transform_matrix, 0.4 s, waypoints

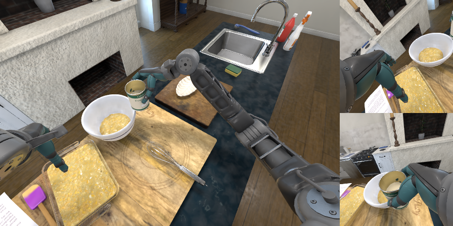R 602 -226 254, -2 70 -72, 100 5 3, 66, tips 15 7 125, 20 88 126, 3 88 125, -13 85 122. L 538 71 290, 0 0 -100, -100 0 0, 96, tips 15 12 123, 21 -106 124, 4 -106 125, -13 -107 122. Base. Head -41 53. Camera 216 -49 670, 46 -40 -80, -66 -75 0
right matrix: -0.057 0.998 -0.017 0.602 0.717 0.053 0.695 -0.226 0.695 0.027 -0.718 0.254; gripper: 0.066; thumb: 0.015 0.007 0.125; index: 0.020 0.088 0.126; middle: 0.003 0.088 0.125; ring: -0.013 0.085 0.122
left matrix: 0.001 -1.000 0.000 0.538 -1.000 -0.001 0.001 0.071 -0.001 0.000 -1.000 0.290; gripper: 0.096; thumb: 0.015 0.012 0.123; index: 0.021 -0.106 0.124; middle: 0.004 -0.106 0.125; ring: -0.013 -0.107 0.122
base: 0.000 0.000 0.000
head: -0.721 0.919

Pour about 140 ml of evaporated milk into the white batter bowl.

right matrix: -0.060 0.988 0.144 0.671 0.857 -0.023 0.515 -0.194 0.512 0.154 -0.845 0.262; gripper: 0.052; thumb: 0.017 0.035 0.121; index: 0.020 0.069 0.125; middle: 0.004 0.080 0.124; ring: -0.013 0.082 0.122
left matrix: 0.001 -1.000 0.000 0.538 -1.000 -0.001 0.000 0.071 0.000 0.000 -1.000 0.290
